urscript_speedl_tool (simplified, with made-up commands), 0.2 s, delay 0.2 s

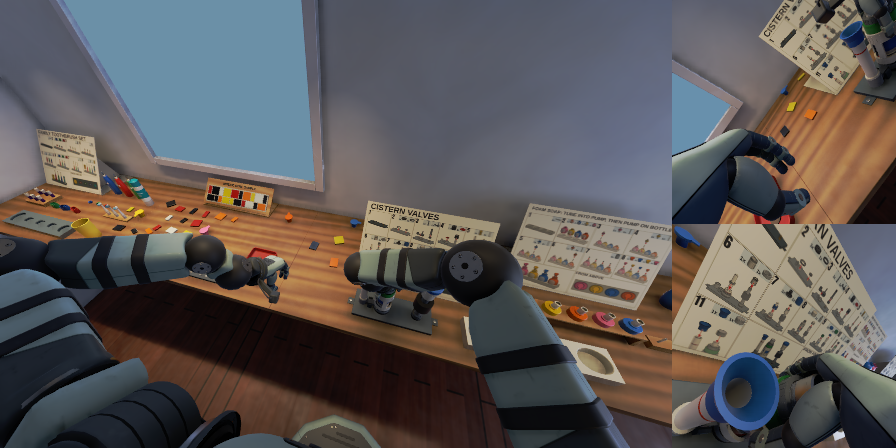R 158 632 358, 0 100 0, 82 0 58, 60, tips 11 2 104, 18 76 106, 3 75 105, -11 71 102. L -160 561 343, 0 100 0, -36 0 -93, 28, tips 13 -19 105, 20 -59 105, 5 -60 105, -8 -34 55. Base. Head 16 44. Camera 753, 0 70 72, 100 0 0

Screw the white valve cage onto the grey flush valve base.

right: speedl(in_tool([0.001, -0.004, 0.000, 0.01, 0.02, -2.02]), a=5)
right: rq_move(49)
right: set_thumb([0.000, 0.006, 0.000])
right: set_index([0.000, -0.011, 0.001])
right: set_middle([0.000, 0.000, 0.000])
right: set_ring([0.000, 0.000, 0.000])
left: speedl(in_tool([0.000, 0.000, 0.000, 0.00, 0.00, 0.00]), a=5)
left: rq_move(168)
left: set_thumb([0.000, 0.000, 0.000])
left: set_index([0.000, 0.000, 0.000])
left: set_middle([0.000, 0.000, 0.000])
left: set_ring([0.000, 0.000, 0.000])
set_base([0.000, 0.000, 0.00])
set_head([0.00, 0.00])
